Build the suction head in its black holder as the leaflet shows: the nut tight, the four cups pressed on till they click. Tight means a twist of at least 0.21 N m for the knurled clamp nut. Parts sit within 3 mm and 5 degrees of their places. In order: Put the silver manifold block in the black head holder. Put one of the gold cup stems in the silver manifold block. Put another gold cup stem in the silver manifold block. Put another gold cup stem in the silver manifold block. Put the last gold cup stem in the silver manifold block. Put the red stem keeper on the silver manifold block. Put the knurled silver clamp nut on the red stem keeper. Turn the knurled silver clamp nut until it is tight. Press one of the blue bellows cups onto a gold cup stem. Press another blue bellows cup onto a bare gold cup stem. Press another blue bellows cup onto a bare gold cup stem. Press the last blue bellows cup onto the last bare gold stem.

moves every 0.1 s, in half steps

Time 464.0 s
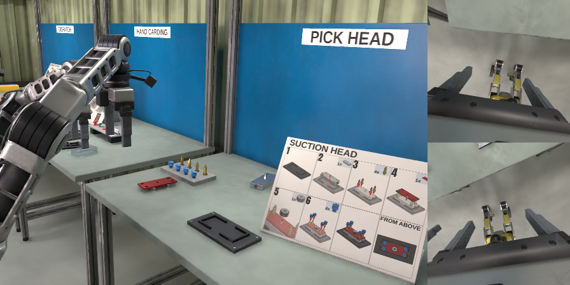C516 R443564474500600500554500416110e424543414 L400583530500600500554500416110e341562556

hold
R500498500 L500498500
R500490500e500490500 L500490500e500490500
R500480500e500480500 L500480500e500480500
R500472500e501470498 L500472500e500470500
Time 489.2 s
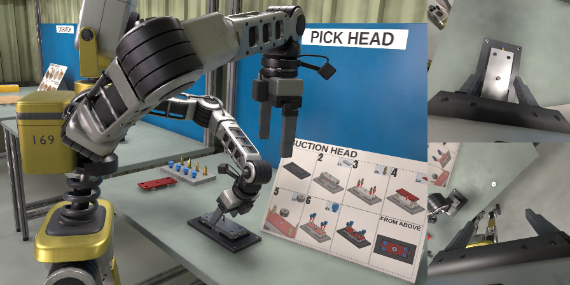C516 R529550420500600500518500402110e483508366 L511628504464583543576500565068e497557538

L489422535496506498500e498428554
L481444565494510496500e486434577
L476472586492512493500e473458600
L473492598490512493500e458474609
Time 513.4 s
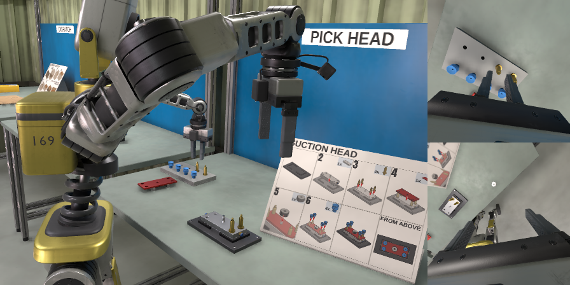C516 R529550420500600500518500402110e483508366 L488623620500600500588500453028e421547602

L500514498
L500528498
L500536498
L500536500
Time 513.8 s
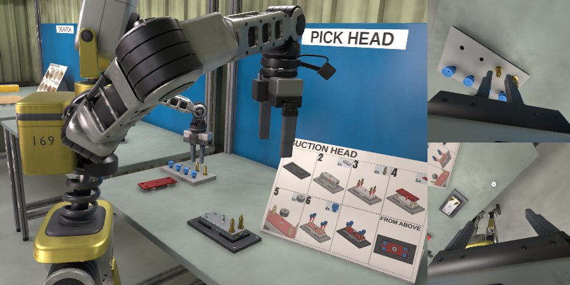C516 R529550420500600500518500402110e483508366 L488627620500600500589500453028e422547602

L500534500
L498528500
L500518500
L500506500
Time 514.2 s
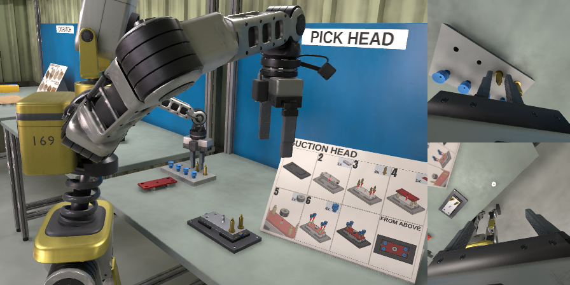C516 R529550420500600500518500402110e483508366 L488633620500600500589500453028e424548602

hold
L500498500500500500472
hold
hold
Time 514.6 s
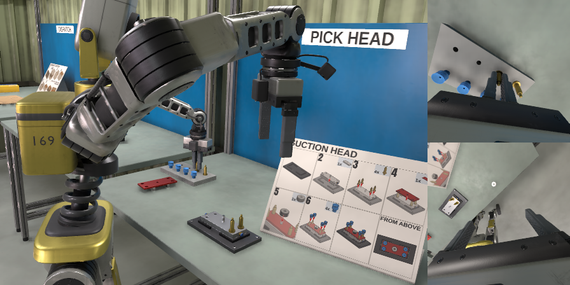C516 R529550420500600500518500402110e483508366 L488633620500600500588500453010e424548602

hold
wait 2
L500476500
L500448496
L501422484
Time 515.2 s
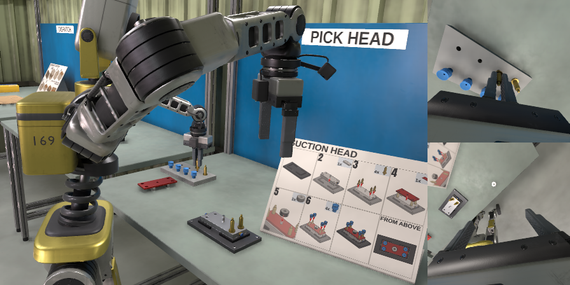C516 R529550420500600500518500402110e483508366 L488630620500600500588500453010e422547602

L502414468
L507434436500502500500
L511466407500504502500
L512488391500504502500
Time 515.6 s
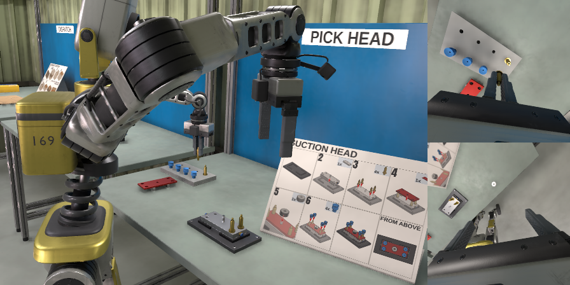C516 R529550420500600500518500402110e483508366 L489615607500600501588500452010e418546602

L512498387498504500500
L510502386498504500500
L510500388
L512500389498504500500
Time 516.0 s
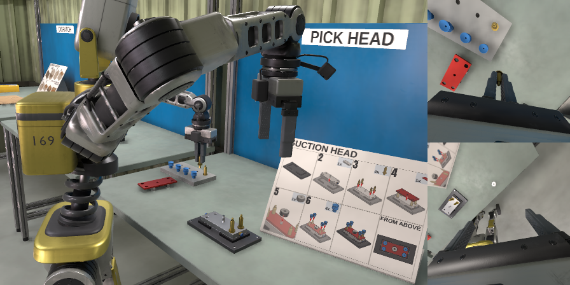C516 R529550420500600500518500402110e483508366 L491614583500600501587500450010e423546602

L512500389498504500500e558498500
L512500389500504500500
L512500389
L510502386498504500500
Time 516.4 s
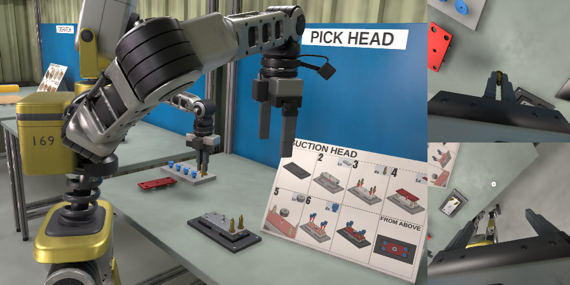C516 R529550420500600500518500402110e483508366 L494614559500600501585500448010e437547601

L510500388
L512500389500504500500
L512500389
L512500389498504500500e600506447
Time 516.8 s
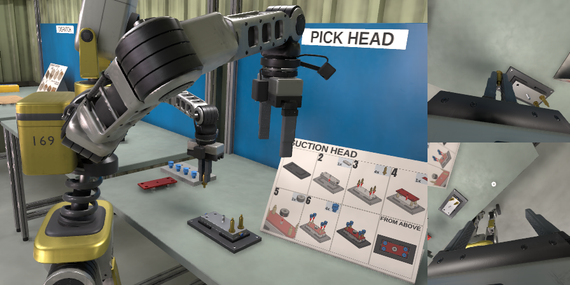C516 R529550420500600500518500402110e483508366 L497614535500600501584500445010e458549594

L510502390e597506437
L512514397500502500500e589514434
L509530406500502500500e575526433
L506544442498502500500e544528453
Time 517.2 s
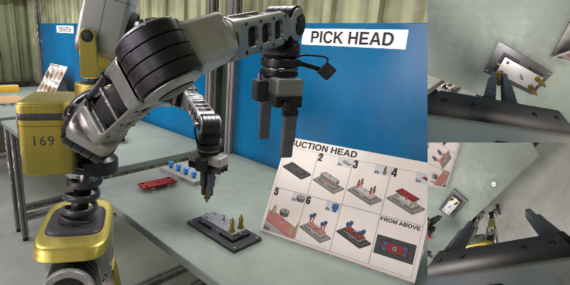C516 R529550420500600500518500402110e483508366 L499618513500600501583501444010e477552580

L502546478
L500530498
hold
hold
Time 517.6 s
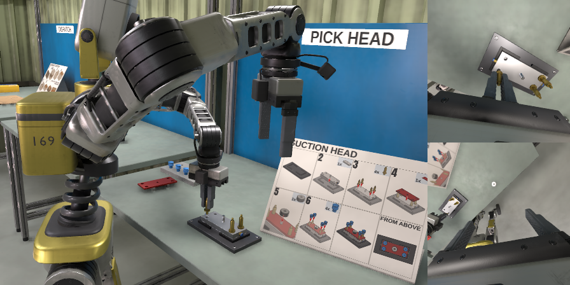C516 R529549420500600500518500402110e483508366 L499624510500600500583500444010e479556578

hold
L500500500
L500504500
L500508500
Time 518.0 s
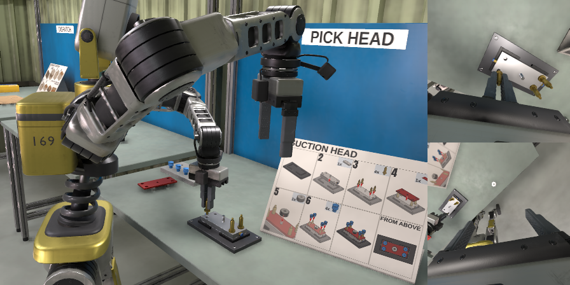C516 R529550420500600500518500402110e483508366 L499625510500600500583500444010e479556578

L500510500
L500510498
L500510498
L500512500
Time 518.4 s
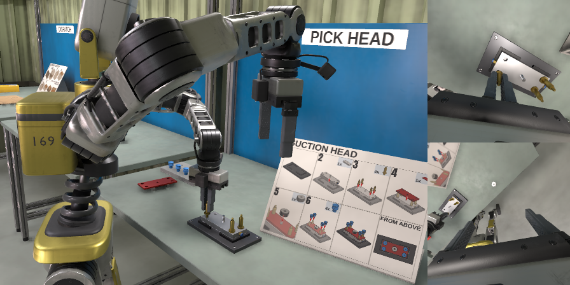C516 R529550420500600500518500402110e483508366 L499627510500600500582500443010e479557578

L500512500
L500512500
L500510500
L500508500
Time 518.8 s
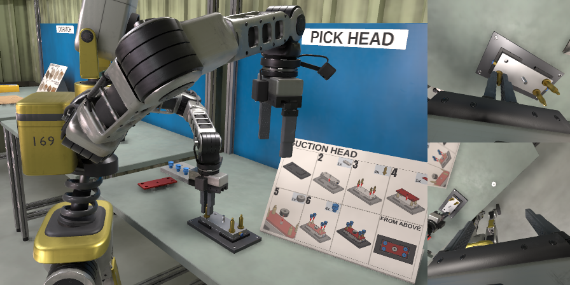C516 R529550420500600500518500402110e483508366 L499629510500600500583500444010e479558577

L500506500
hold
hold
L500500500
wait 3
L500500500500500500515
L500500500500500500511
